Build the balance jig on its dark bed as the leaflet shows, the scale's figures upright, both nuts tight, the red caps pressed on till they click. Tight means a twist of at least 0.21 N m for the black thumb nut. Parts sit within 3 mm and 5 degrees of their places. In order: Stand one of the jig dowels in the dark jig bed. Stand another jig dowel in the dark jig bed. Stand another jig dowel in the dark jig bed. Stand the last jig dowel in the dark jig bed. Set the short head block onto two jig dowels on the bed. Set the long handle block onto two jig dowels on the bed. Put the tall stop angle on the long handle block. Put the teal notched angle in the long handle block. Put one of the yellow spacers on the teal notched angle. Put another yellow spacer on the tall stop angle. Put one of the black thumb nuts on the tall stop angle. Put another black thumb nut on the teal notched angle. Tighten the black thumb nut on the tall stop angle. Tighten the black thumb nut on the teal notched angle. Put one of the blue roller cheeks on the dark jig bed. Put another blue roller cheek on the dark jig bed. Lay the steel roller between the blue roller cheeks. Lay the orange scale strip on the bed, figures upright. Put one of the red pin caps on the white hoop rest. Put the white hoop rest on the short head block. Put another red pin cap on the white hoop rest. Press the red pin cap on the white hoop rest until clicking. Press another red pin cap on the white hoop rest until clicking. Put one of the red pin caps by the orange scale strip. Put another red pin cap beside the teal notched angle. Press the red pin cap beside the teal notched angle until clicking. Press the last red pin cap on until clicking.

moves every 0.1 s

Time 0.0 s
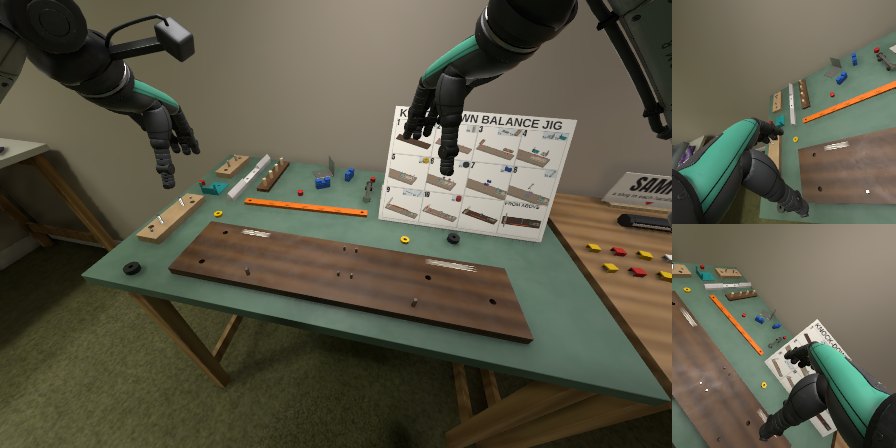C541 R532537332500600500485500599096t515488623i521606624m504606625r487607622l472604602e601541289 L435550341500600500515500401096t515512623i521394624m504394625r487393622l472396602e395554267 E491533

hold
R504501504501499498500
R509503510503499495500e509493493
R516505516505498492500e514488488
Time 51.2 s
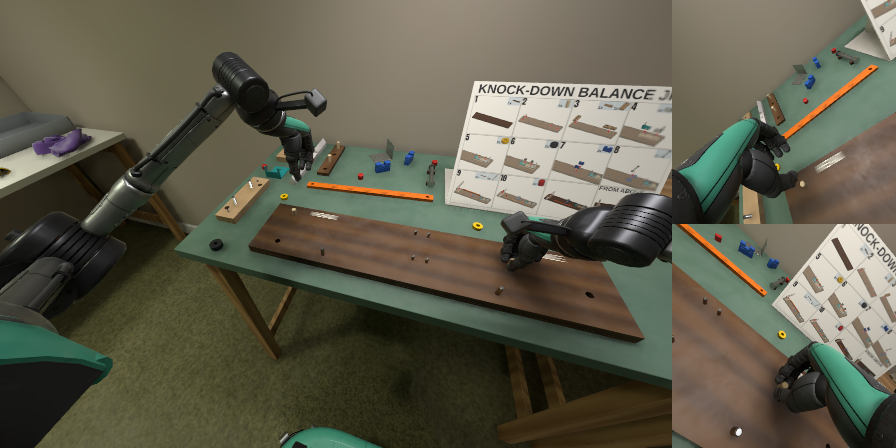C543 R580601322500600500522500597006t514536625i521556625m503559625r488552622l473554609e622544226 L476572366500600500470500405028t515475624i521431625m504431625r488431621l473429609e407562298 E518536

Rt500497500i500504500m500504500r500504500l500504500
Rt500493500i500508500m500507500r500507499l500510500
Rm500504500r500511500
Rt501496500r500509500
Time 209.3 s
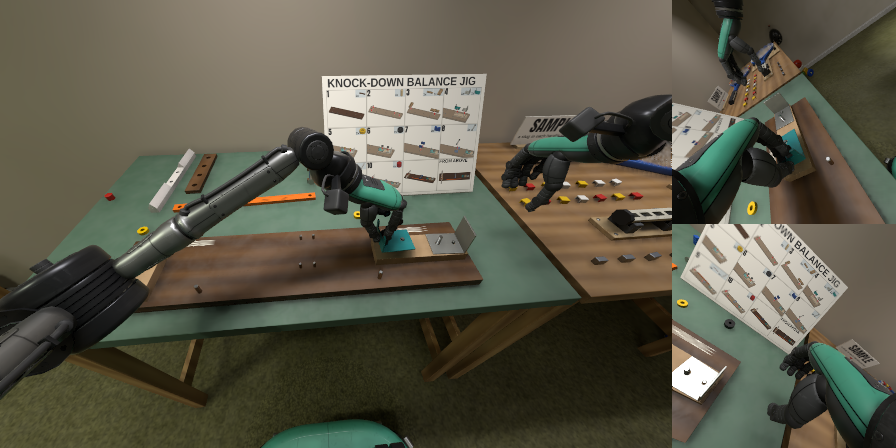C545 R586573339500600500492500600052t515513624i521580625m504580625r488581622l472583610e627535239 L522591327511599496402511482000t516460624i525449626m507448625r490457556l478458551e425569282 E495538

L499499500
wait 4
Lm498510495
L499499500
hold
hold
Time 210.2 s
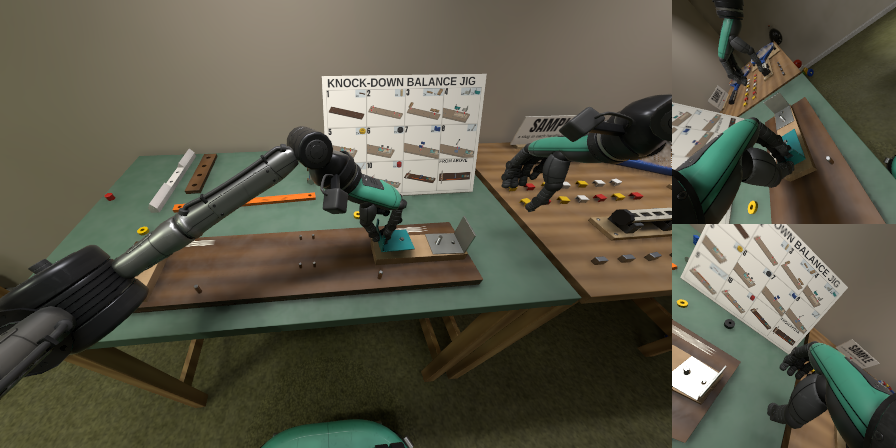C545 R586573339500600500492500600052t515513624i521580625m504580625r488581622l472583610e627535239 L521590327511599496402511482000t516460624i525449626m506447625r490457556l478458551e425569282 E495538

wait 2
L500500500
L500501500500501500500
L500502500
L500503500
L500503500499501500500i496513494m500509495
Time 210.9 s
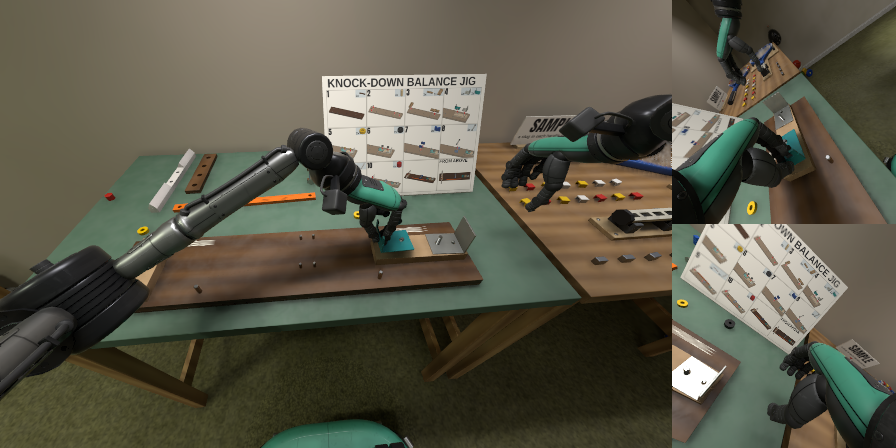C545 R587573339500600500492500600052t515513624i521580625m504580625r488581622l472583610e627535239 L521591327511599496402511483000t516460624i525449626m506447625r490457556l478458551e425570282 E495538

L500502500
L500502501
L501503500499501501500
L501503500
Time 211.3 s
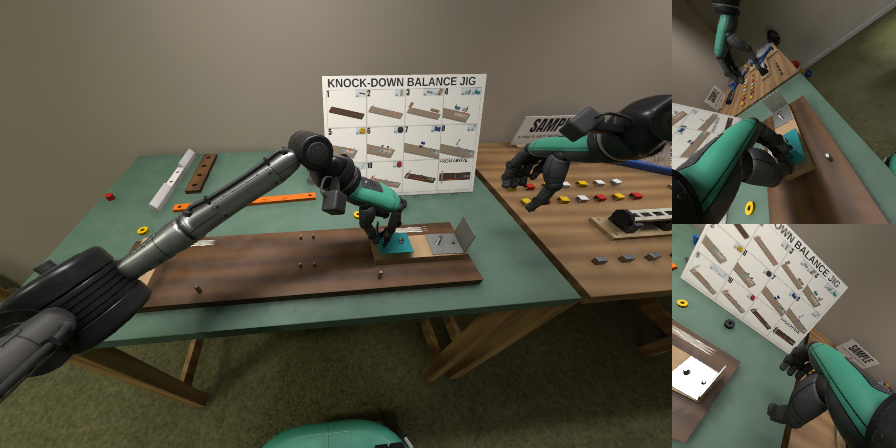C545 R587573339500600500492500600052t515513624i521580625m504580625r488581622l472583610e627535239 L521593327511599494402510484000t516460624i527450625m507447625r490457556l478458551e426570282 E495538

L500502500
L500502500
L500503500
hold
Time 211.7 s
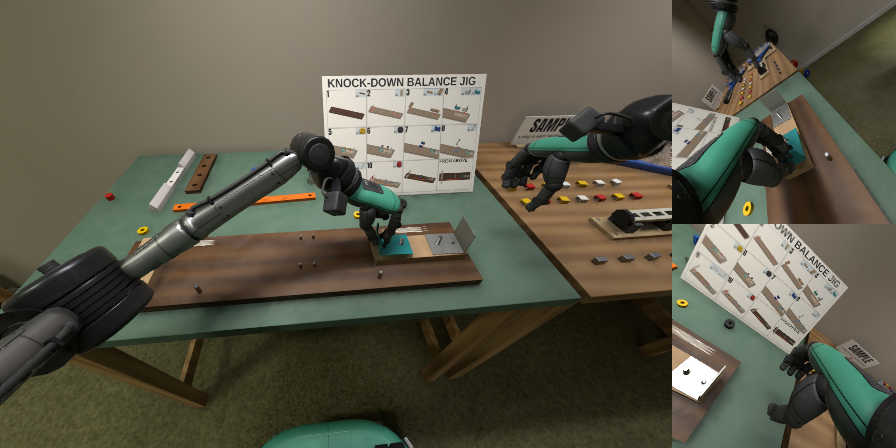C545 R587573339500600500492500600052t515513624i521580625m504580625r488581622l472583610e627535239 L521594327510599494402509484000t516460624i527450625m507447625r490457556l478458551e427570282 E495538

L500502499
L500502499
hold
Li493513494
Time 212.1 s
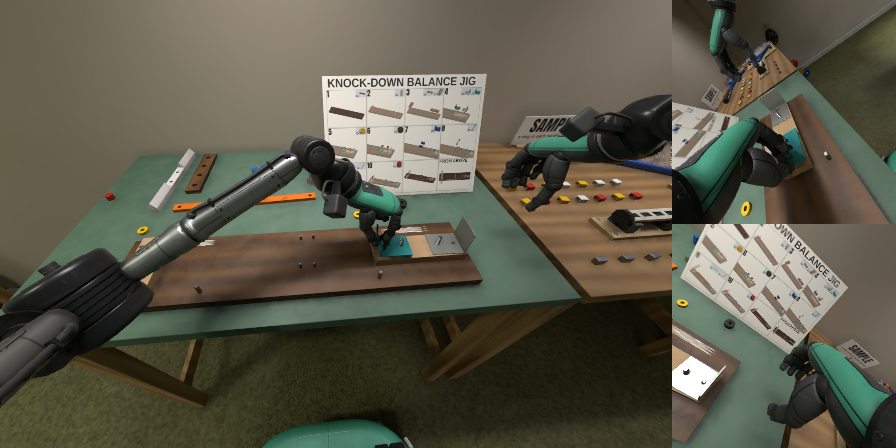C545 R587573339500600500492500600052t515513624i521580625m504580625r488581622l472583610e627535239 L521595327510599494402509484000t516460624i527450625m507447625r490457556l478458551e426570282 E495538

hold
hold
L500501500
L500502501
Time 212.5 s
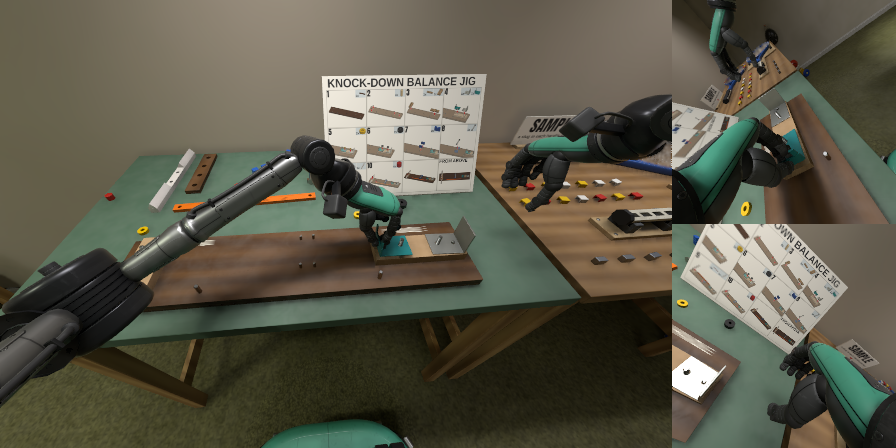C545 R587573339500600500492500600052t515513624i521580625m504580625r488581622l472583610e627535239 L521595327510599494402509485000t516460624i523449626m507447625r490457556l478458551e426571282 E495538

L500503500
L500503500
L499502500
hold
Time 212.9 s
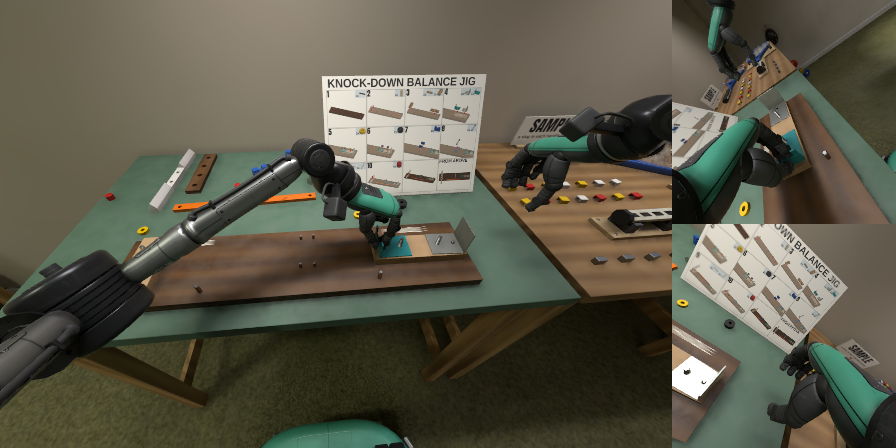C545 R587573339500600500492500600052t515513624i521580625m504580625r488581622l472583610e627535239 L522596327511599494402510485000t516460624i523449626m507447625r490457556l478458551e426571282 E495538

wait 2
Lt502488496i499507498m499505498
Lt499500500i500501500m500501500
Lt500501500i500499500m500499500
Lt500502500i500496501m500498500
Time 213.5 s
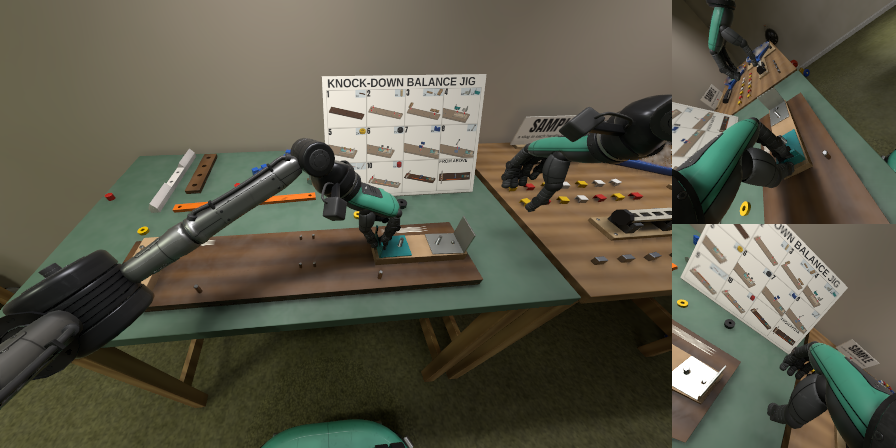C545 R586573339500600500492500600052t515513624i521580625m504580625r488581622l472583610e627535239 L521596327511599494402510485000t515462625i524448626m507446626r490457556l478458551e426571282 E495538

Li500497500m500498500
Lt501502500i499500499m500497500
Lt500508500i499493498m500492500r500501502l500502502
Lt500510500i500483498m500491500r500502506l501502503
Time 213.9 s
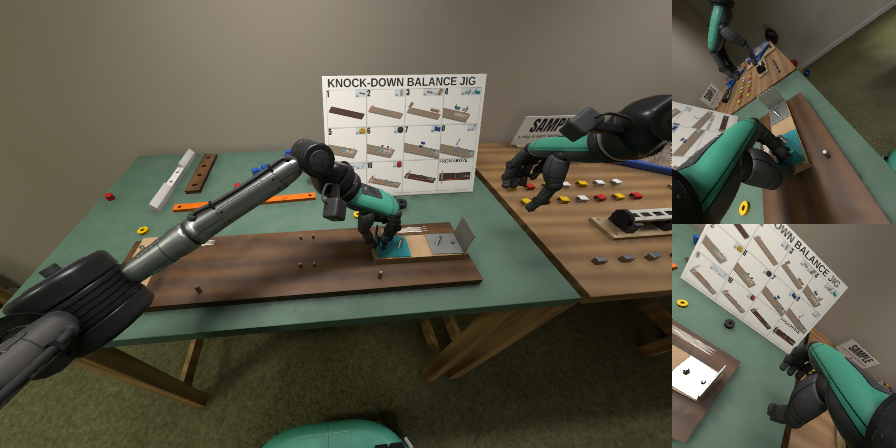C545 R586573339500600500492500600052t515513624i521580625m504580625r488581622l472583610e627535239 L521596327510599494402509484005t516465625i523447626m507442625r490457557l478459552e426571282 E495538

Lt499507500r500501505l501502506
Lt500502500i501491500r500501503
Li501500501r500500502
Lr500500502l500500502
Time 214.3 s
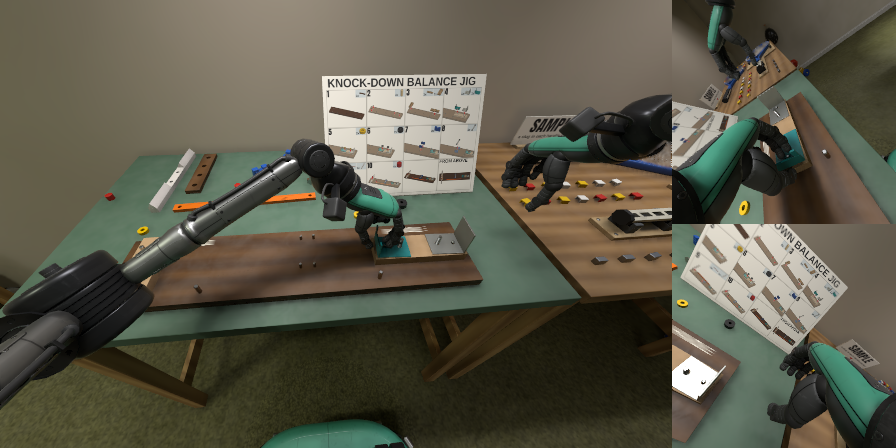C545 R587573339500600500492500600052t515513624i521580625m504580625r488581622l472583610e627535239 L521596327510599494402509484022t515471625i524433625m507436626r490459562l479461557e426571282 E495538

Lr500500502l500500502
Lr500500502
Lr500500502
Ll500500501
Lr500501501
Lr500501501
hold
L500496500
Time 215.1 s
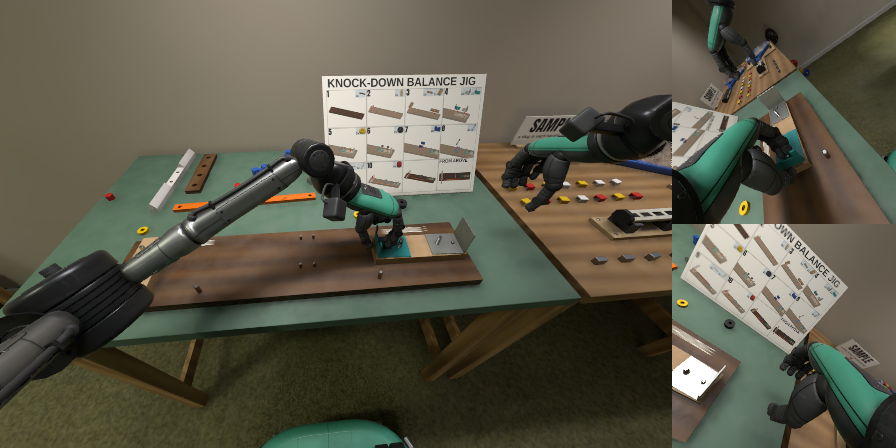C545 R587573339500600500492500600052t515513624i521580625m504580625r488581622l472583610e627535239 L521596327510599494402509484021t515471625i524435625m507435626r490460566l479461560e426571282 E495538

L500489500
L500481500t500502500i500499500m500498500
L498474500500499500500
L494471500501497502500t500505500i500495500m500495500
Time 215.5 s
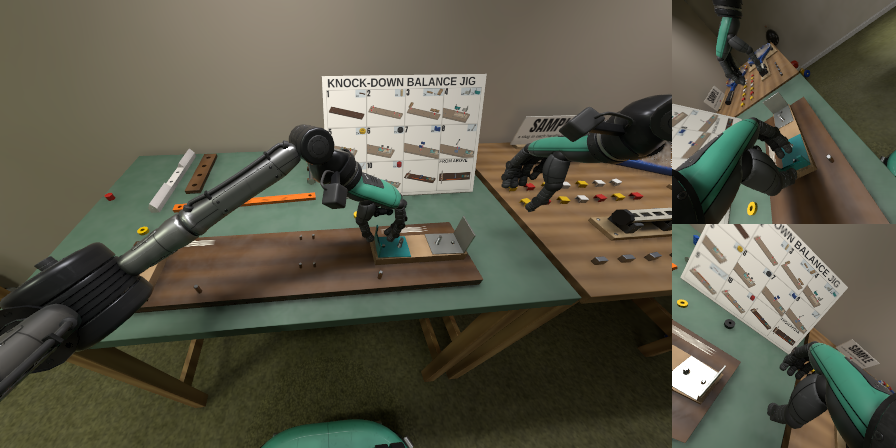C545 R586573339500600500492500600052t515513624i521580625m504580625r488581622l472583610e627535239 L521589327510599494402509484023t515472625i524434625m507434626r490460566l479461560e426568283 E495538

L489472501502493504500i500496500
L485473502502491505500t500504500i500496500m500496500
L482474503502489506500t500505500i500495500m500495500
L484478502502490506500
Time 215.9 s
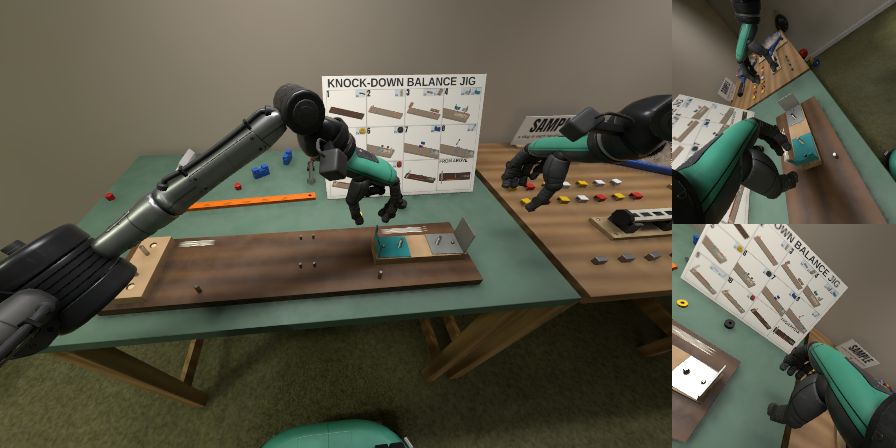C545 R587573339500600500492500600052t515513624i521580625m504580625r488581622l472583610e627535239 L515577328504600498404503472033t515477625i524429625m507429626r490460566l479461560e423562285 E495538

L488484502502493504500t500504500i500496500m500496500
L493491501501496503500t500503500
hold
hold
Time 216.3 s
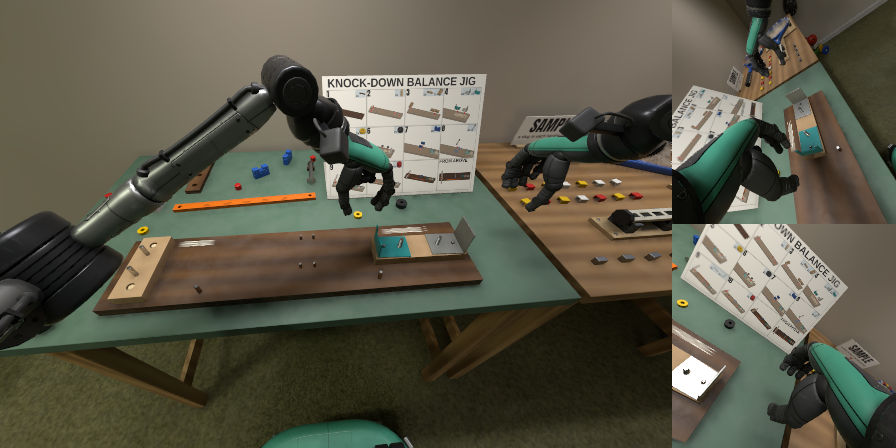C545 R587573339500600500492500600052t515513624i521580625m504580625r488581622l472583610e627535239 L511573329500600500406500465041t515481625i524425625m507425626r490460566l479461560e421559286 E495538

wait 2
Lt500501500i500498500
Lt500507501i498490502m499510495
Lt500518501i496482501m498523479
Lt500523500i493476499m499529461
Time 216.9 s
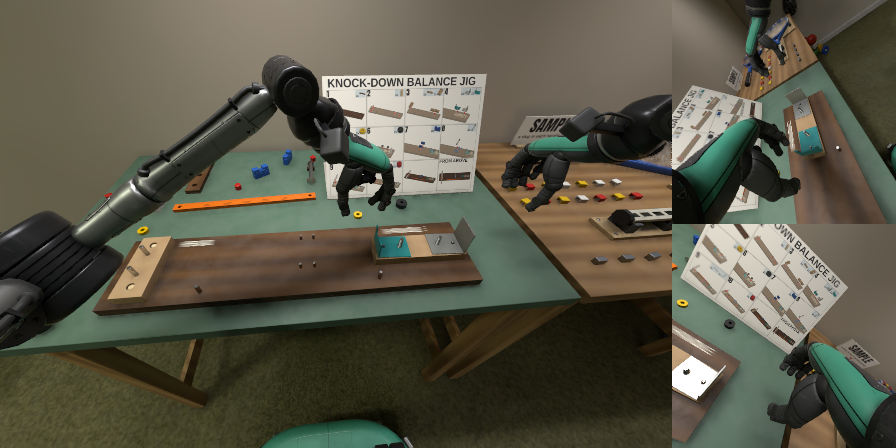C545 R587573339500600500492500600052t515513624i521580625m504580625r488581622l472583610e627535239 L511573329500600500406500465047t515488626i522416627m505436619r490460566l479461560e421559286 E495538

Lt500523498i494479497m501520456
Lt500515497i495487497m501508471
Lt500508498m501501488
Lm500501496
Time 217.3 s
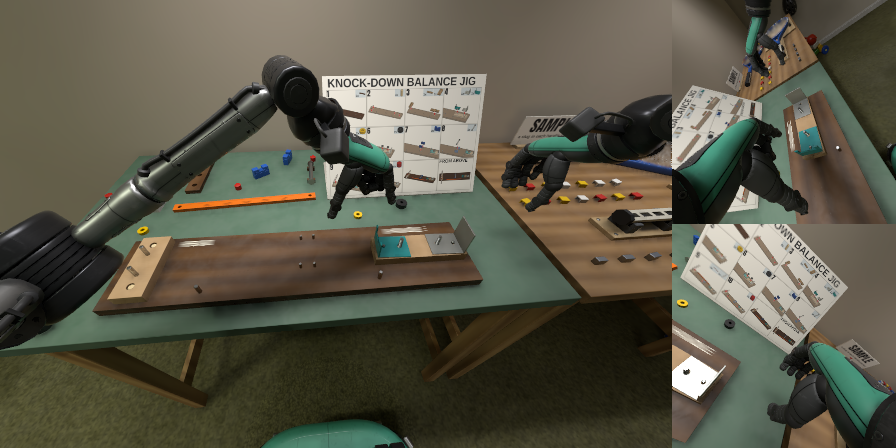C545 R587573339500600500492500600052t515513624i521580625m504580625r488581622l472583610e627535239 L511573329500600500406500465070t515511623i516396624m506456576r490460566l479461560e421559286 E495538

hold
hold
Rt500499500i499501500m500499500
Rt500494501i498508501m500489495r500494498l501498500
Rt500485501i496514501m501473481r501477488l503483498
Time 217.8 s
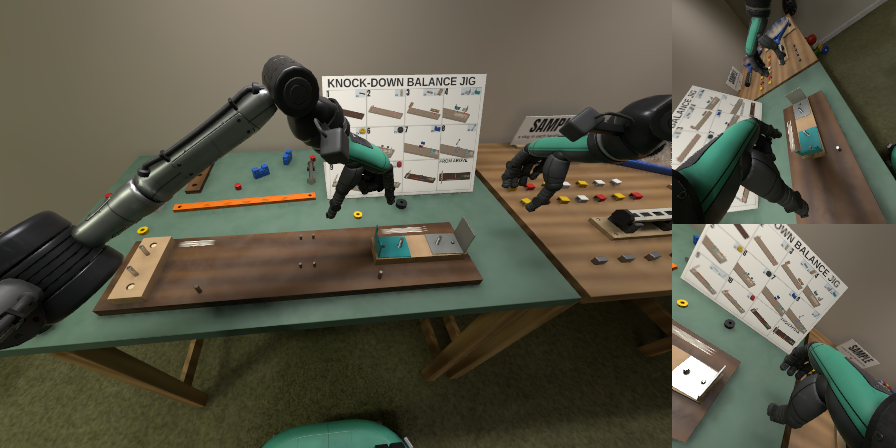C545 R587573339500600500492500600053t515512624i520582625m504578625r488580621l472583610e627535239 L511573329500600500406500465070t515512623i515397624m506457574r490460566l479461560e421559286 E495538

Rt500481500i495521499m502467462r502461465l506463484
Rt501481498i496518498m502476457r502467451l506459462
Rm501489469r502484458l503475454
Rr501497478l501493469
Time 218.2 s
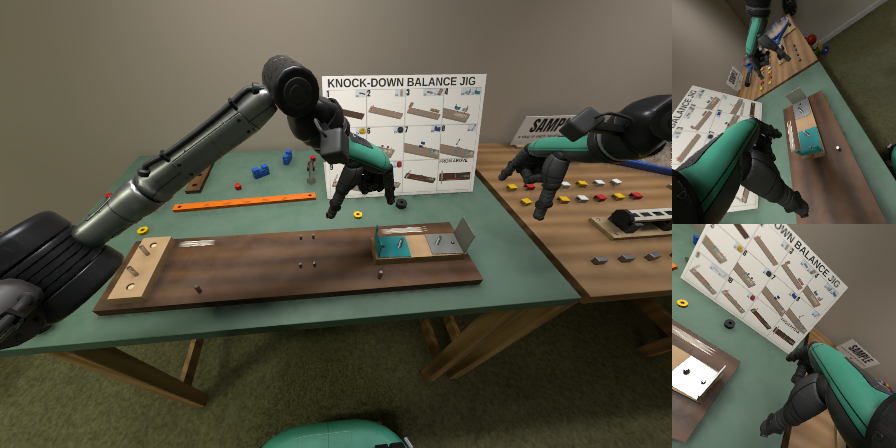C545 R586573339500600500492500600068t515491624i516604624m506545583r490540580l478541584e627535239 L511573329500600500406500465070t515512623i515397624m506457574r490460566l479461560e421559286 E495538

Rt500498499m500499495l500500486
Rr500500498l501500496
hold
hold
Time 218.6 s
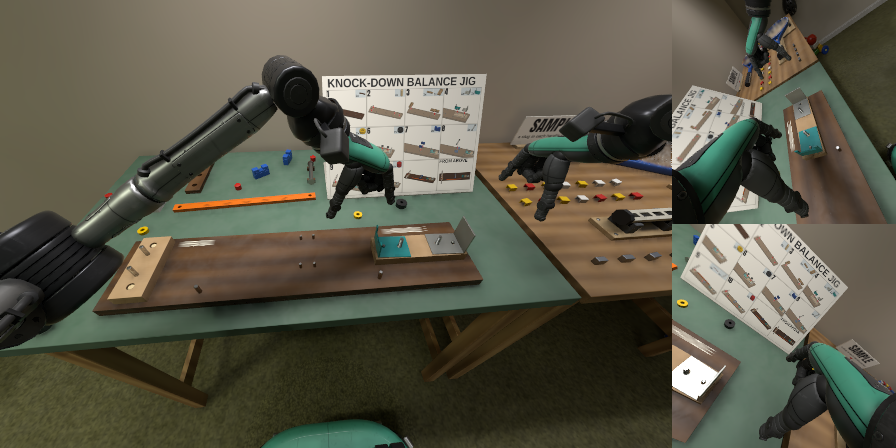C545 R587573339500600500492500600070t515488623i515604624m506543574r490540566l479539561e627535239 L511573329500600500406500465070t515512623i515397624m506457574r490460566l479461560e421559286 E495538

Rl500500499
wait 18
R493500502t500501501i499500500 L488500501500497500500t500499500i500501500e489498497
R485501505t500504502i500498501 L476500503500495500500t500497501i500503501
R476501507i500498501 L464501505500492500500t500495501
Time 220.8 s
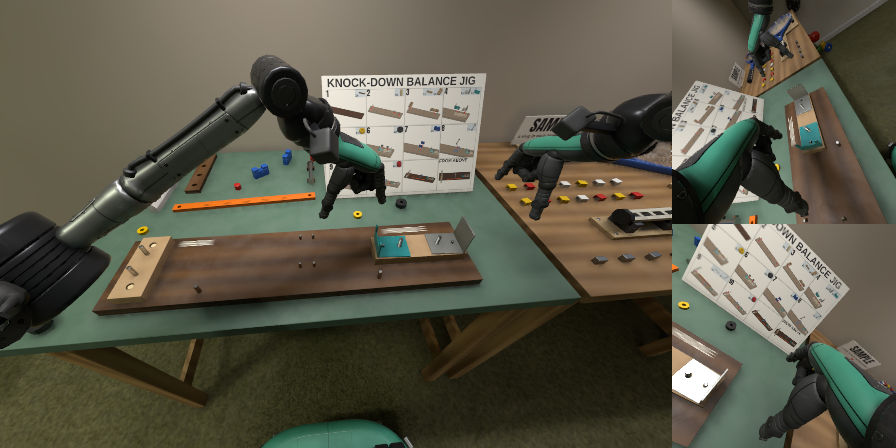C546 R583573340500600500492500600069t515489623i515603624m506543574r490540566l479539560e627535242 L507573329499600500408499462068t515511623i515400626m506457574r490460566l479461560e417558284 E495538

R472501508t500506501i500498501 L457501507500490500500t500493501i500501500
R470501508i500497501 L452501507500489500500t500495501
R469501509t500504501i500495501m500500499r500500499l500500499 L450501507500489500500t500490502i500507502m500500498r500500498l500500498
R468501509t500501500i500499500m500501500r499500500l501500500 L449502507500489500500t500496500i500503500m500499500r500499500l501500500
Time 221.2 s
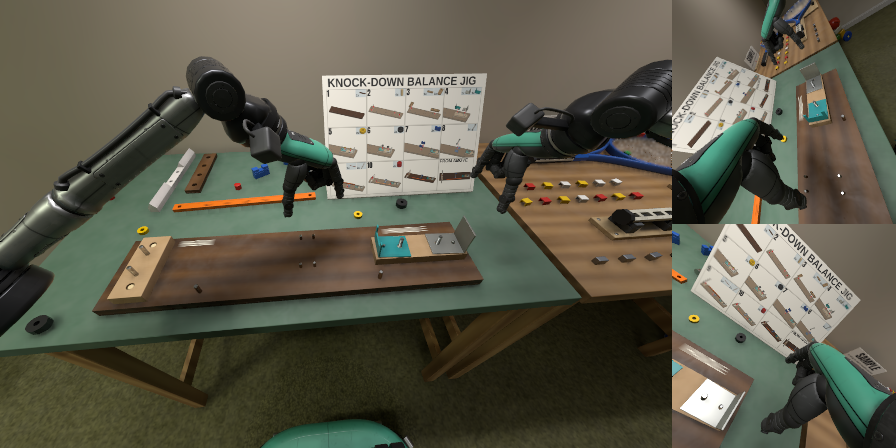C546 R573573343500600500492500600062t515495624i515600625m506543574r490540566l479539560e625536251 L490574332500600500413500450061t515505624i515401626m506457574r490460566l479461560e404560276 E495538

R468501510t500504500i500497500r500500501 L449501507500489500500t500497500i500504500r500500501
R468502510i500497499m500500501r500500501 L448501507499489500500t500500499i500505498m500500501r500500501l500500501
R468502509t500505500i500493500 L448501507499489500500t500496499i500503499
R468501509i500496500 L448502507500489500500t500493496i499505496e475493475
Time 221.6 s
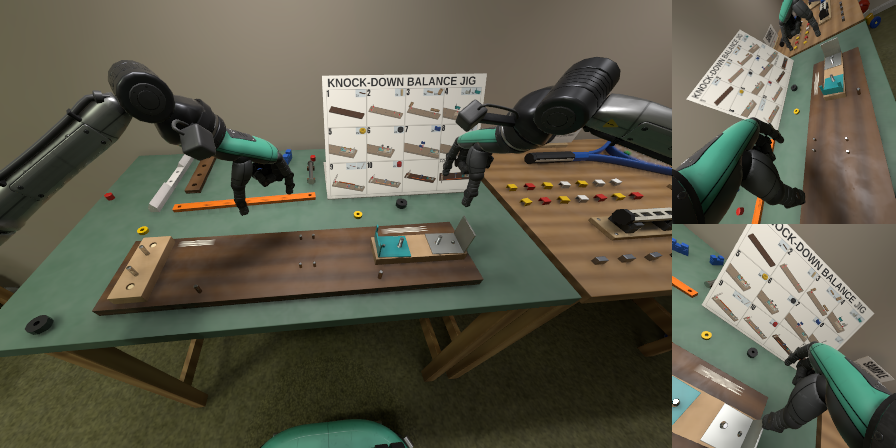C546 R559574347500600500492500600056t515499625i515595626m506544575r490540566l479539560e620538263 L468574335500600500423500436053t515500625i515409626m506456574r490460566l479461560e392559266 E495538

R468501509t500505499i500495498 L448502507500489501500t500496498i500505493e477491474
R468501509t500503499i500496496 L449501507500489501500t500495493i500505492e480492475
R469501509t500503498i500495494 L449501506500488500500t500494490i500504492
R469503509500499500500t500505493i500495492 L449503506500488500500t501491486i500504493
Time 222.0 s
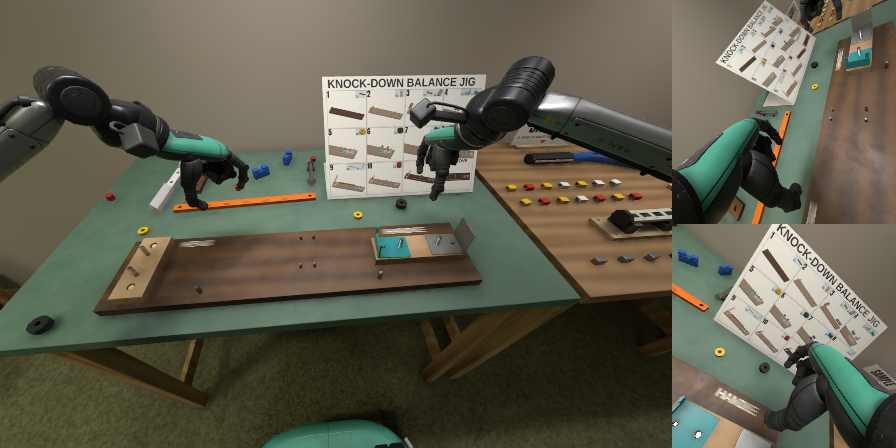C545 R544575352500600500492500600046t516504624i515587622m506543575r490540566l479539560e613540274 L444576338500600500436500423040t515491618i515416617m506457574r490460566l479461560e383556255 E495538

R469503510t500507489i500495492e481500523 L448502507500489500500t500495491i500505493
R469506510t500509486i500496493e480500522 L448504507500489500500t500495493i500505493
R470509510t499505491i500496493 L449506507500490501500t500496497i501504495
R471514509t500506493i500496493 L451511506500491501500t501495498i501504498
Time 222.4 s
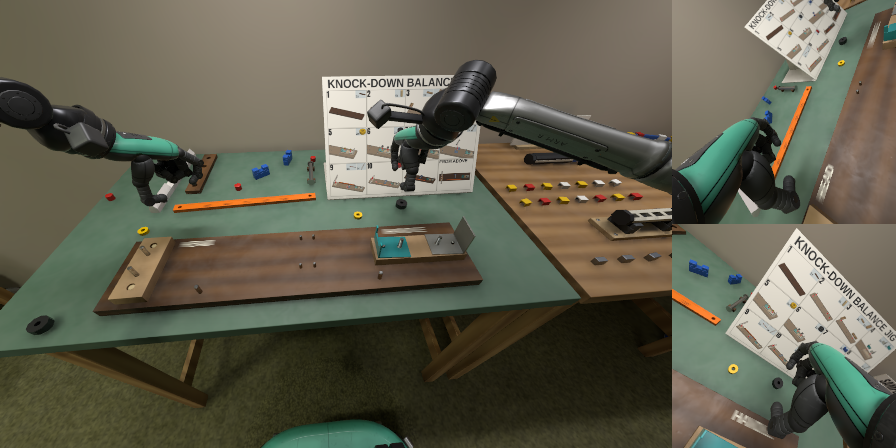C545 R531578356500600500491500600034t516514610i516581612m506543575r490540566l479539560e604540284 L422577341500600500449500414029t516484607i516422608m506457574r490460566l479461560e378553246 E495538

R473518508t501505496i501496495 L452515506500492500500t501496499i501504499
R475520507i501496498 L453519505500493500500t500498499
R476521507t500501499i500498499m500500499 L454520505500493500500t500495499i501505498m500500497r500500498l500500498
R477522507t500504499i500495499m500500498r500500498l500501499 L454520505500493501500t500499500i499500500m501500500r500500501l501500500
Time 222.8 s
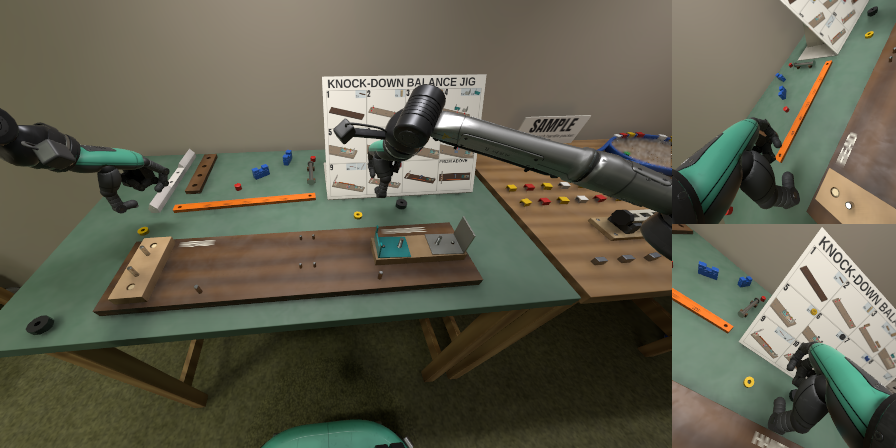C545 R520586359500600500491500600026t516518606i516576607m506543575r490540566l479539560e596544290 L402585343501600500459500409023t516480606i517427607m506457574r490460566l479461559e376553241 E495538

R480523507t500504500i500496500m500500499r500500499l499500500 L454521505500493501500t500498500i500503500m500500499r500500499l500500499
R487524504t500502500i500498500 L464525504500495500500t500501500i500500501m500500502r500500501l500500501
R494524502t500504499i500496499m500500498r500500498l500500498 L476527503501497500500i500502500m500500501
R498519500t500499500i500500501m500500501r500500501l501500500 L489526502t501495499i501506498m500500498r500500498l500500498
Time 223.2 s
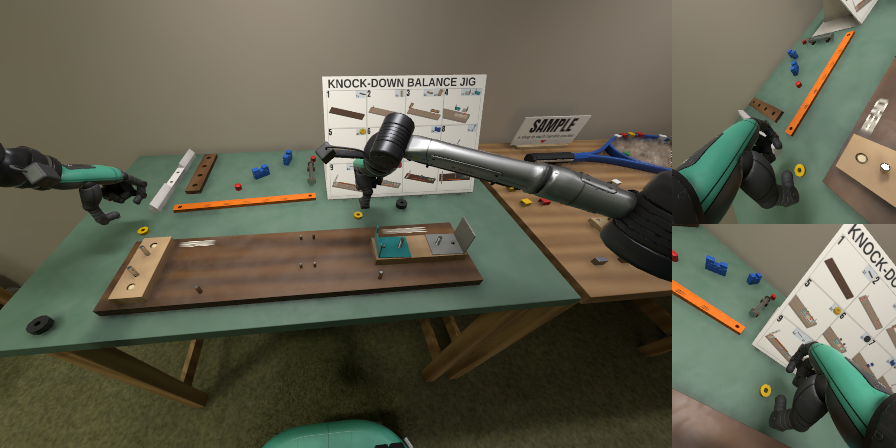C545 R514595361500600500491500600022t516521606i517573607m506543573r490540565l478539560e591548293 L387594345501600500465500406021t516478606i517428607m506457574r490460565l479461559e376555240 E495538

R500514499t500501500i500497500m501500500r500501500l501500500 L497521501500499501500t500499500i500501500m500499500r500500501l501500500
R500507499i500501501m500500502r500500502 L500512500t500500501i500499501m500500501r500500501
hold
R500500500 Ll500500501
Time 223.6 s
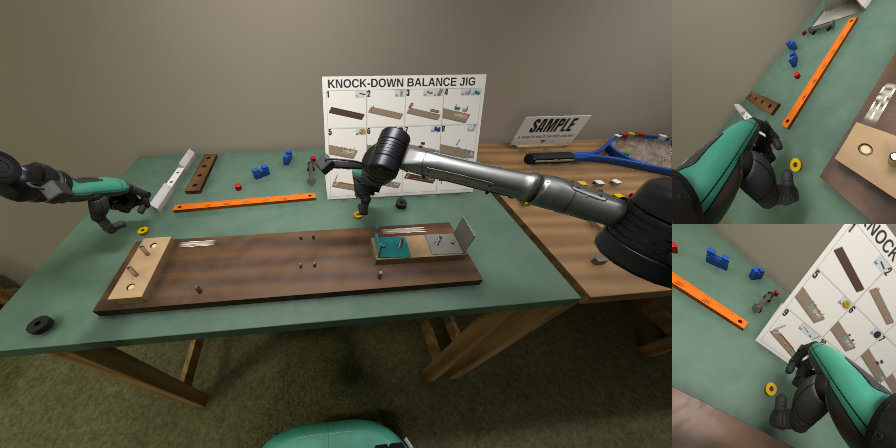C545 R514600361500600500491500600019t516523606i517571607m506543574r490540566l479539559e590549293 L385601345500600500467500406019t517477606i517430607m506456574r490460566l479461559e377556240 E495538

Li500499500
hold
hold
R500502500500504500500 L500502500
R500505499501508500500 L500505500
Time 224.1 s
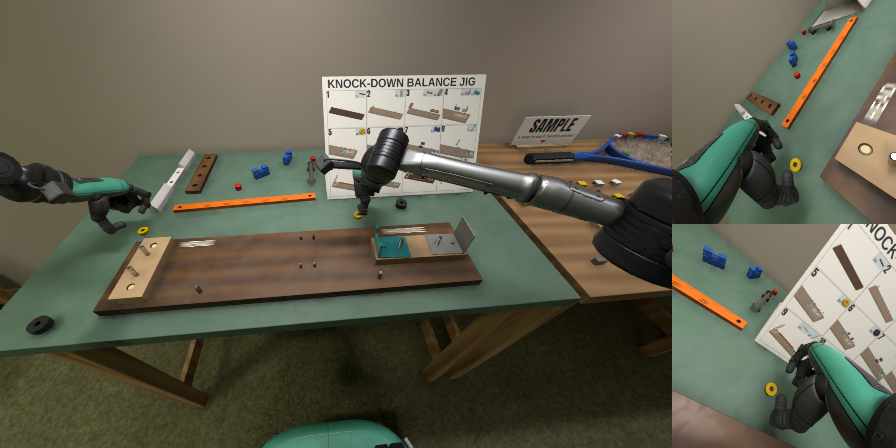C545 R514601361500600500495500600020t516523606i517572608m506543574r490540566l479539559e590550293 L385602345500600500467500406020t516478607i517428608m506457575r490460566l479461560e377556240 E495538

R500508499500511500500 L500509500
R500510500500513500500 L500510500e499499500
R500511500500515500500 L500511500
R501512499500515500500 L499511501
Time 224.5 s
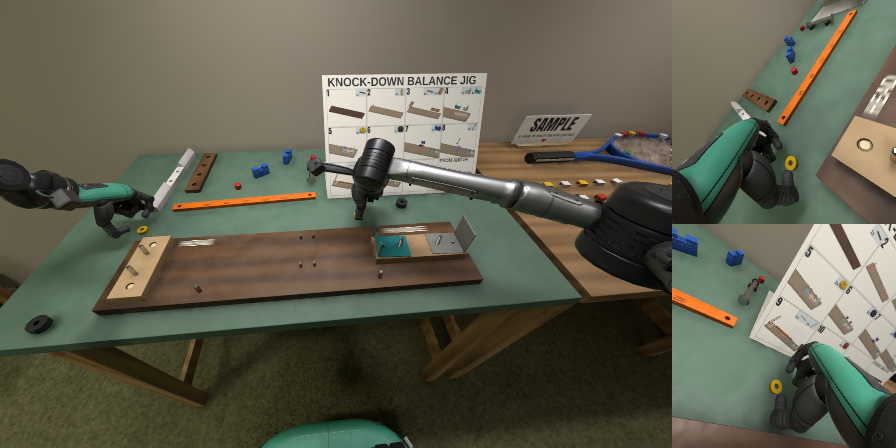C546 R514604361500600500512500599020t516523606i517572608m506543574r490540566l479539559e587552294 L385605345500600500467500406020t516478607i517428608m506457575r490460566l479461560e376556240 E495538

R501512499500512499500 L500512500
R500513499500509499500 L500512500
R500511500 L500511500
R500509500 L500509500
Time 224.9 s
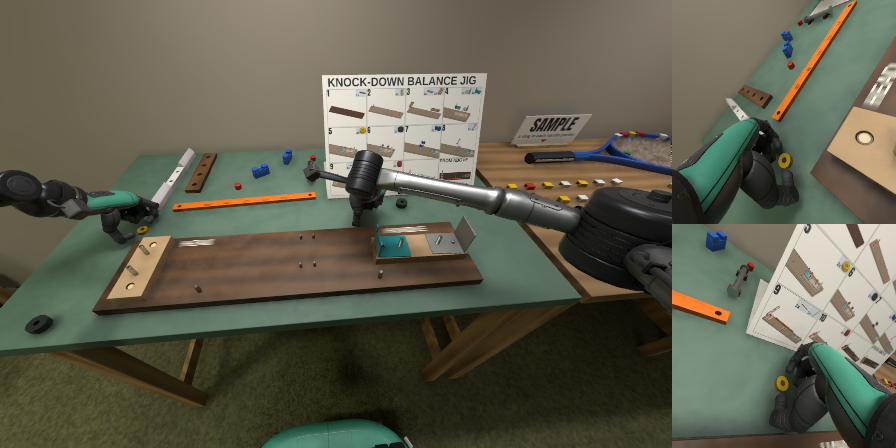C546 R514610361500600500525500597020t516523606i517572608m506543574r490540566l479539559e583554295 L385611345500600500467500406020t516478607i517428608m506457575r490460566l479461560e377558240 E495538

R500507500 L500506500
R500506500 L500505500
hold
L500501499
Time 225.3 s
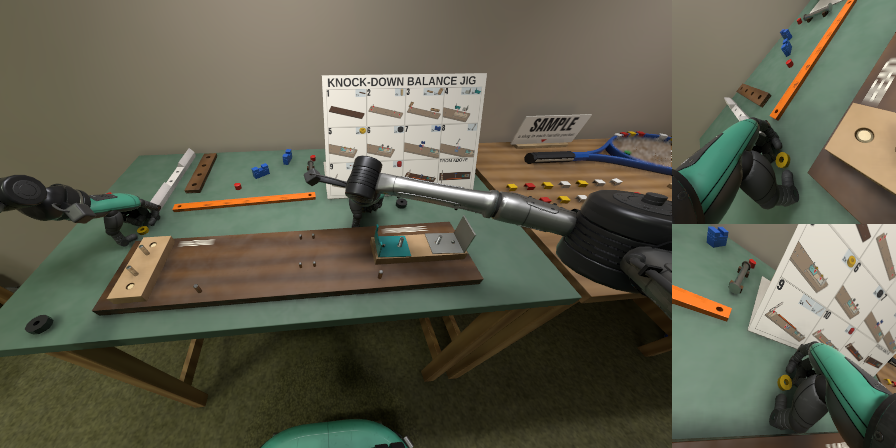C546 R514612361500600501525499597020t516523606i517572607m506543574r490540566l479539559e583555295 L385612346500600500467500406020t516478607i517428607m506457575r490460566l479461560e377559240 E495538

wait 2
R500501499
Rt501502500i500497500 L500502500t501497500i500502501
R500501500t501504500i500495500 Lt501495500i500504501
Rt501504500 Li500504501
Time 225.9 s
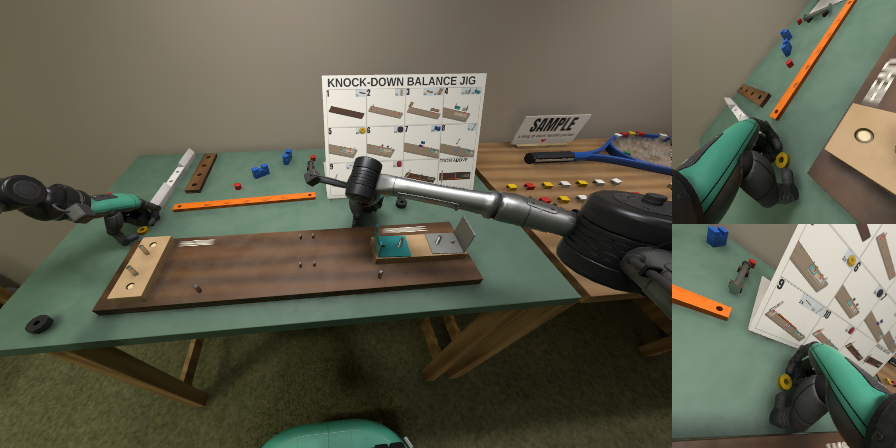C546 R514612361500600501525499597016t517525606i517569607m506543574r490540566l479539559e583555295 L385612346500600500467500406016t517475607i517431607m506457575r490460566l479461560e377559240 E495538

Ri501496500 Li500505500
Ri500496501 Li501505500
Rt500502501i500496501 L499502499t500499500
Ri500496501 Lt500498500i500504501
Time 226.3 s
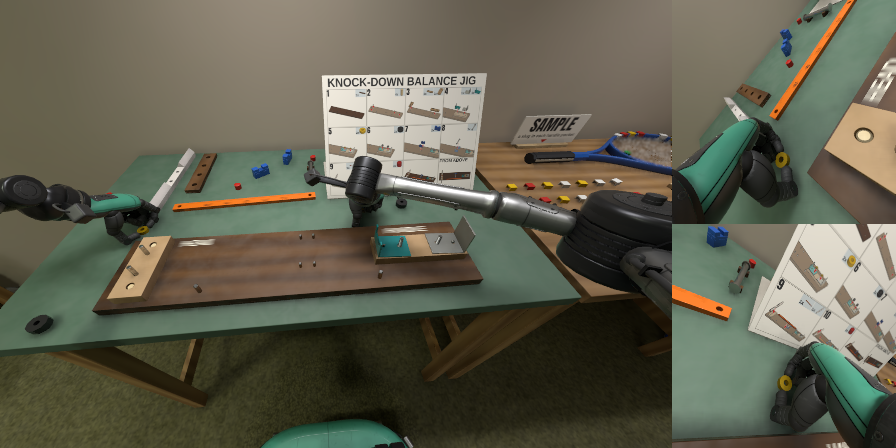C546 R514612361500600501525499597011t517528607i518565608m506543574r490540566l479539559e583555295 L385612346500600500467500406011t518472606i518436607m506457575r490460566l479461560e377559240 E495538

Rt500503500i500495500 Lt500497500i500504501
Rt500504500i500495500 Lt500497500i500504501
Rt500500499i500499500 Lt500499500i500500501
Rt500501499i500498499m500500499r500500499 Lt500499499i500502499m500500499r500500499l500500499
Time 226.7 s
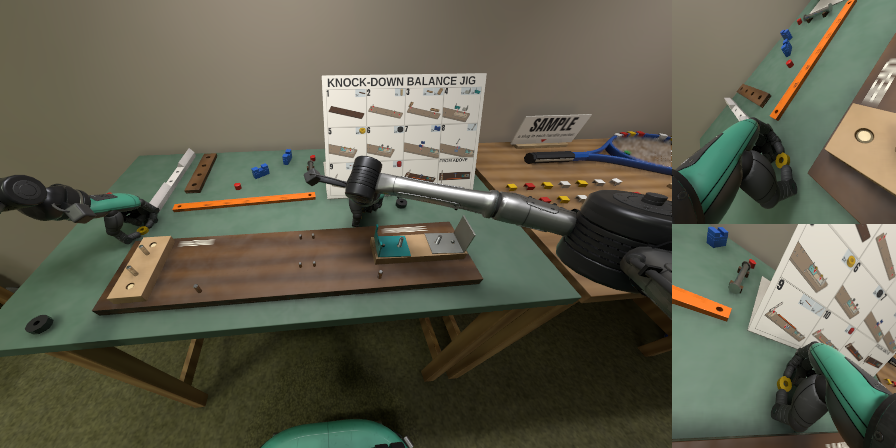C546 R514612361500600501525499597009t517529607i518563608m506543574r490540566l479539559e583555295 L385612346500600500467500406009t517471607i518437608m506457575r490460566l479461560e377559240 E495538

Rt501503498i501497498m500500497r500500497l500500497 Lt500497498i500503498m500500497r500500497l500500497
hold
R500500500i501496499m500500497r500500497l501500497 Lt500497499i500505499m500500497r500500497
R500497500m500500497r500500497l501501498 L500498499i501505499m500500497r500500497l501500498
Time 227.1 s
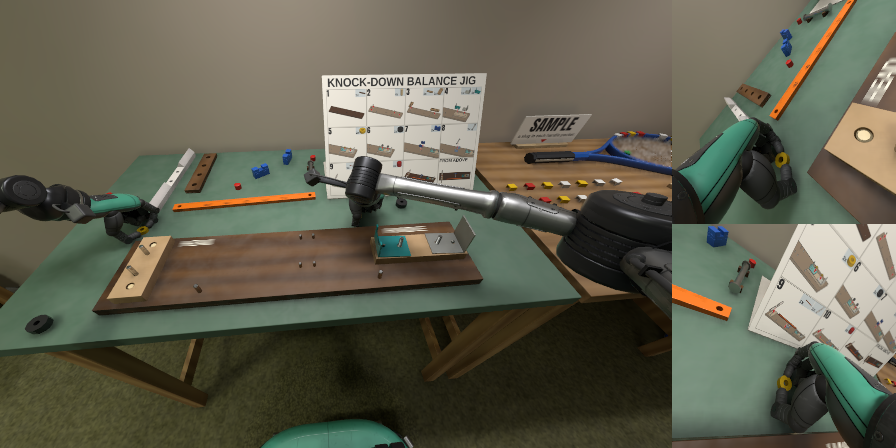C546 R514612361500600501525499597008t518530606i518563608m506543571r490540563l479539556e583555295 L385612346500600500467500406008t518470606i518437607m506457571r490460563l479461557e377559240 E495538

R500493500m500500497r500500497l501501498 L500494500m500500497l501499498
R500490500t499502499m500500497r500500497l500500498 L499491500m500500497r500500497l501499498
R500489500i500495498m500500497r500501497l500500498 L500489500m500500497r500500497l500500498
R500489500 L500489500
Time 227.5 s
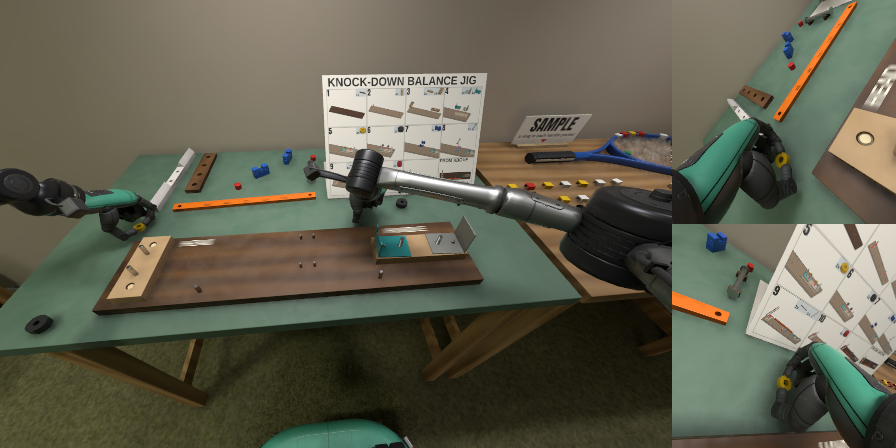C546 R514608361500600501525499597007t518531606i518563608m506543567r490540559l479540554e584554295 L385609345500600500467500406008t518470606i518437608m507457567r490460560l479460554e377558240 E495538

R500490500m500500497l500501499 L500490500m500500497r500499498l500499498
R500491500 L500491500
R500491500m500501498r499501499l500501499 L500490500
R500490500 L500490500m500499499r500499499l500499499
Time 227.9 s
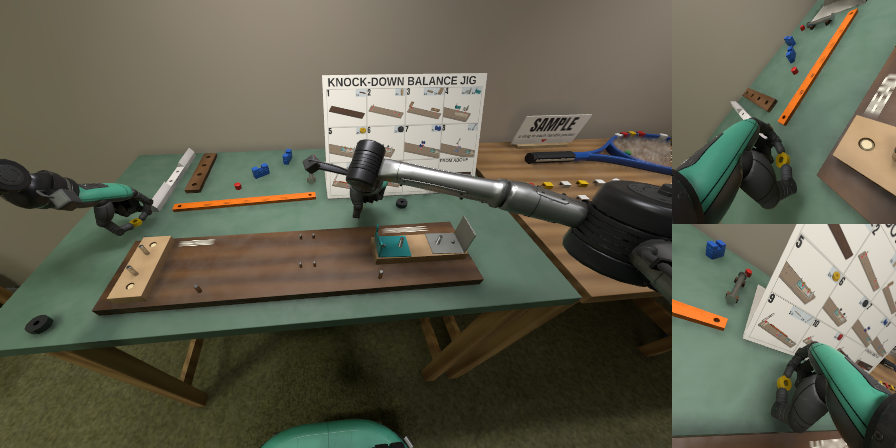C546 R514604361500600500525499597007t518531606i518562608m506544564r490541558l479541553e584552295 L385605345500600500467500406008t518470606i518437608m507457565r490459558l479459553e377557240 E495538

R500491500 L500491500
R500494500 L500494499
hold
L500499500
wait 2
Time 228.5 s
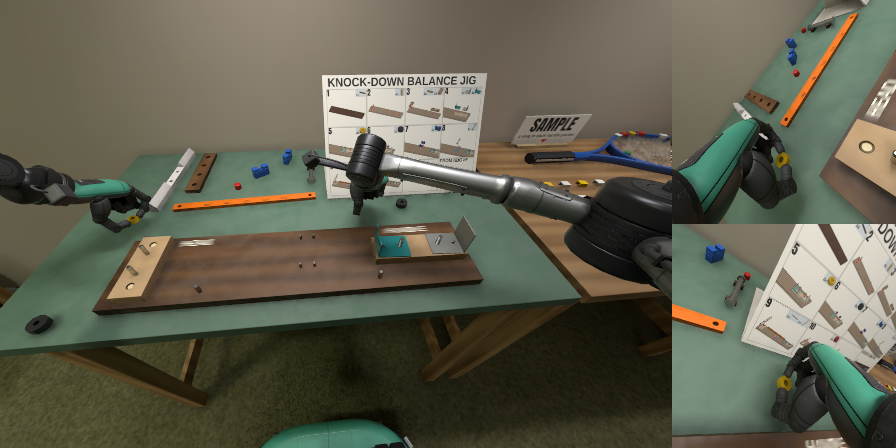C546 R514602361500600500525499597008t518531606i518562608m506544564r490541558l478541552e584551296 L385603345500600500467500406008t518470606i518437608m506456564r490458558l479458552e377556240 E495538

hold
R501495499 L503491499
R501490499 L506482499
R501485499 L510473498
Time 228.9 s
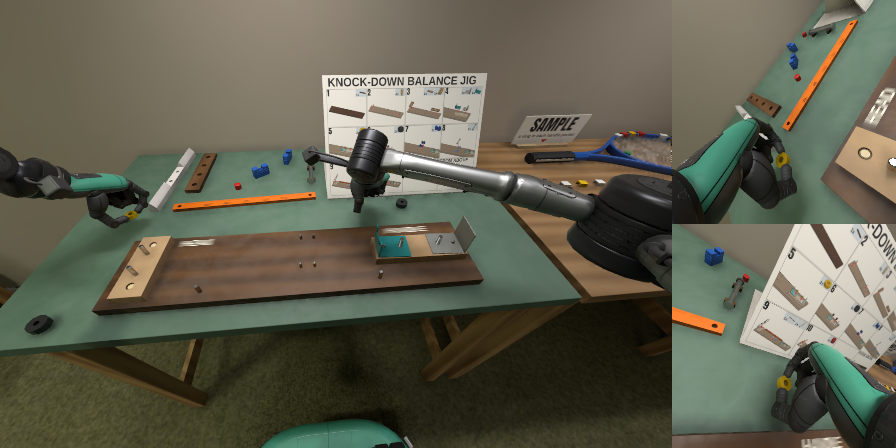C546 R514600361500600500525499597008t518531606i518562608m506544564r490541558l478541552e584550296 L386598345500600500467500406008t518470606i518437608m506456564r490458558l479458552e376555240 E495538

R500482498 L514470498500501500500
R500479498 L523473497500502500500
R501478498 L531479495500503500500
R503480496 L536487494500505500500
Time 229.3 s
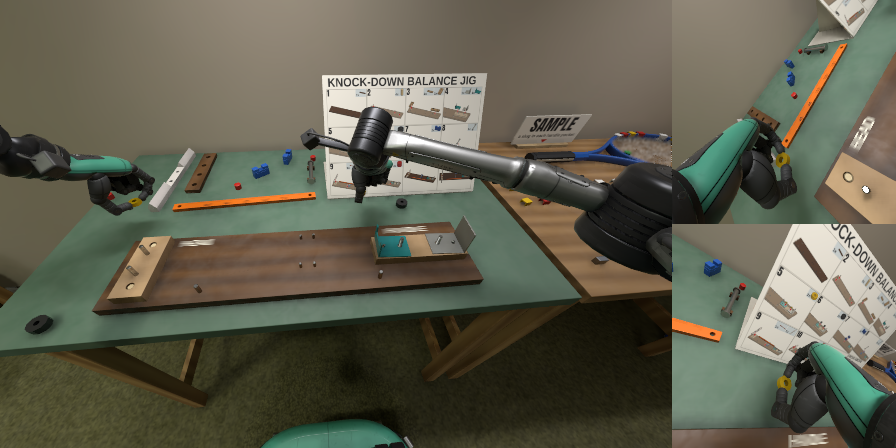C546 R515591360500600501525499597008t518531606i518562608m506544564r490541558l478541552e585547296 L397588344500600501464500407008t518470606i518437608m506456564r490458558l479458552e376553240 E495538

R504481493500499500500 L538492494500506500500
R506484489500497500500 L540496494499506500500
R509488486500497500500 L540497494499506500500
R511493484499496500500 L540498494500506499500e503502507
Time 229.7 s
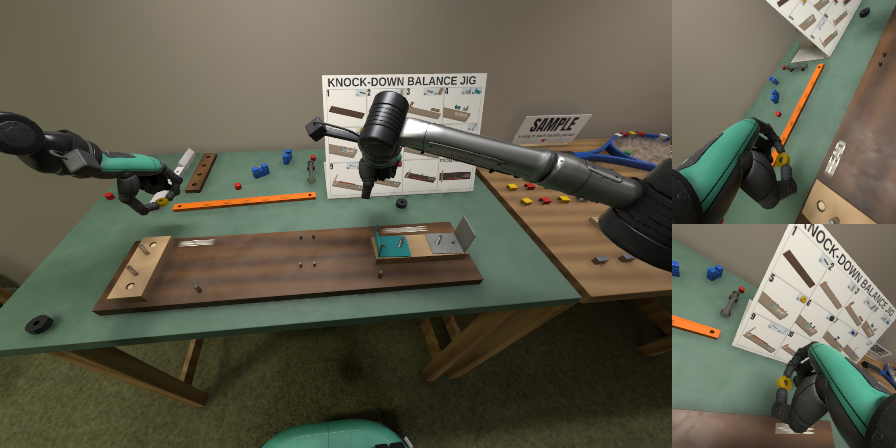C546 R518585355500600501521499598008t518531606i518562608m506544564r490541558l478541552e589545294 L413586341499600500455500410008t518470606i518437608m506456564r490458558l479458552e377554242 E495538

R511497483499496500500 L540497494500506499500
R511499482500495500500 L540496494500506500500
R512500481500495500500 L540496494500506500500
R512500482499495500500t499501500i501495497r500501499 L540497494500506500500
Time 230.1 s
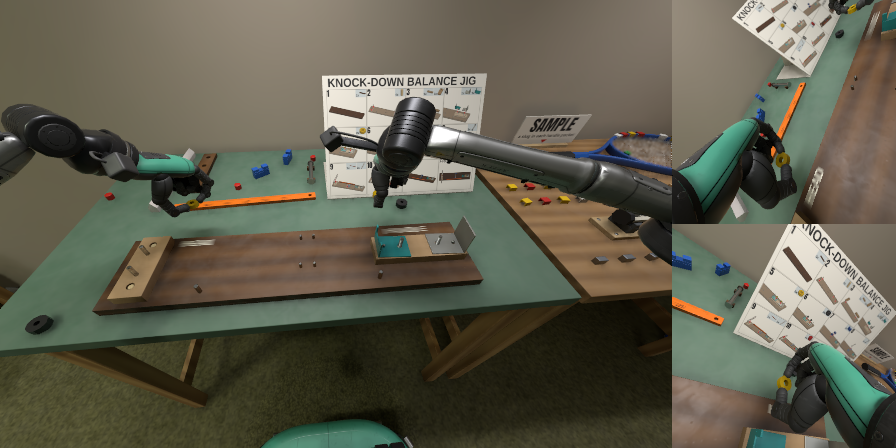C546 R523585347500600501514499599008t518531606i518562608m506544564r490541558l478541552e597544289 L430585339499600500448500415008t518470606i518437608m506456564r490458558l479458552e379556246 E495538

R511500482499496500500 L540498494500506500500
R511500482500496500500 L539498493499506500500
R512500482500495500500 L539499492499505500500
R512500482499495500500 L540500492500505500500
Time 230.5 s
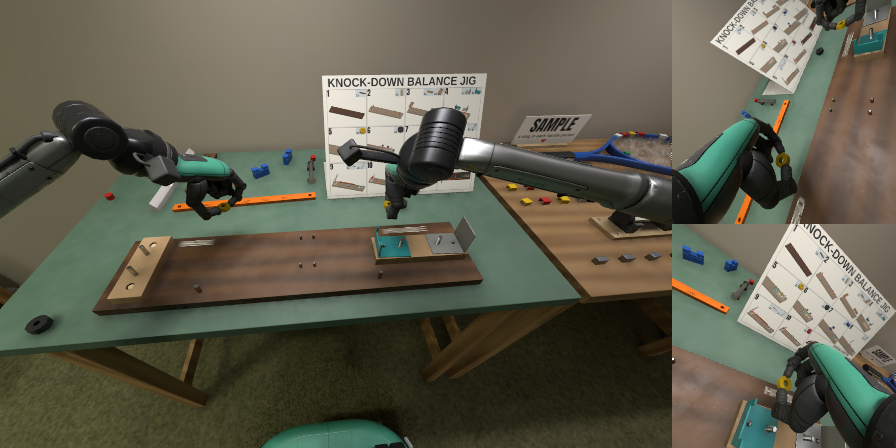C546 R527585340500600501507499600008t517530607i518562607m506544564r490542557l478541552e604544283 L447584336499600499441499419008t518470606i518437608m506456564r490458558l479458552e383559253 E495538

R512500482499496500500 L540501492500505499500
R511501483500496500500 L539501492500505499500
R511502483500496500500 L539502492500505500500e513504517
R509507485499496500500 L540502491500505500500
